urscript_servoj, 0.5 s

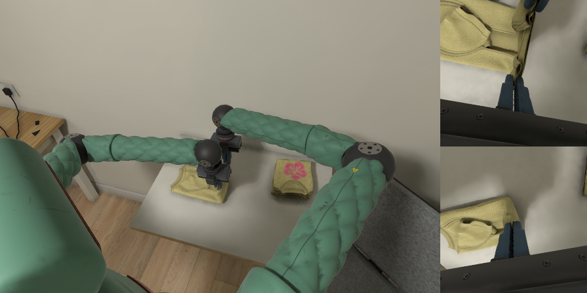R joints 89 23 -104 95 93 -82 -114, 746 17 117, -14 -8 -99, 10 -99 7, 3. L joints 61 33 -76 120 59 -96 87, 631 7 116, 15 -5 -99, 10 -99 7, 4. Torso joints 705. Base. Camera 47 -284 1017, 62 29 -73, 38 -92 -4
servoj([1.5487, 0.3936, -1.8129, 1.6514, 1.6293, -1.4381, -1.9911]) # right
rq_move(247) # right
servoj([1.0732, 0.5694, -1.3267, 2.0991, 1.0325, -1.6684, 1.5267]) # left
rq_move(245) # left
set_torso([0.705])
set_base([0.000, 0.000, 0.0000])

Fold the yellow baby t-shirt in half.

servoj([1.5584, 0.2773, -1.8282, 1.5889, 1.6268, -1.5036, -1.9263]) # right
rq_move(255) # right
servoj([1.0268, 0.7003, -1.2684, 2.1641, 1.0545, -1.5635, 1.4670]) # left
rq_move(240) # left
set_torso([0.711])
set_base([0.000, 0.000, 0.0003])
